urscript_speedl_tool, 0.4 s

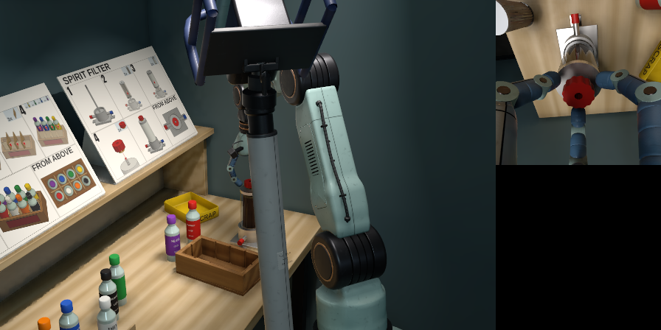R 3 688 1537, 0 100 -1, -48 1 88, 44, tips 0 -30 147, 26 15 147, -26 15 146. Base. Camera 871, 0 38 92, 100 1 0

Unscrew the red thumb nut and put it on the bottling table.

speedl(in_tool([0.000, 0.000, 0.000, 0.00, -0.01, 2.06]), a=5)
rq_move(176)
set_thumb([0.000, 0.000, 0.000])
set_index([0.000, 0.000, 0.000])
set_middle([0.000, 0.000, 0.000])
set_base([0.000, 0.000, 0.000])
